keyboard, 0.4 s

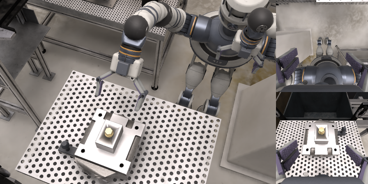R -50 770 404, -24 74 -63, -94 0 35, 120. L 365 830 596, 2 100 5, -94 0 35, 120. Camera 1956, 1 87 50, 100 -2 0

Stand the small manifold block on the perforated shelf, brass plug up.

R> a12 f35 s33 k6 j2 x21
